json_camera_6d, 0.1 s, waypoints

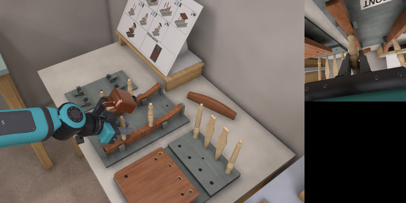R -84 88 890, 67 15 73, -51 -63 59, 19. Base. Camera 1514, 0 -68 -73
{"arm": {"position": [-0.084, 0.088, 0.890], "rotation": [-0.547, 0.765, 0.340, -0.508, -0.626, 0.591], "gripper": 0.019}, "base": [0.000, 0.000, 0.000]}

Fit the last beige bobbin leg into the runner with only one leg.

{"arm": {"position": [-0.084, 0.090, 0.892], "rotation": [-0.547, 0.765, 0.340, -0.509, -0.626, 0.591], "gripper": 0.000}, "base": [0.000, 0.000, 0.000]}
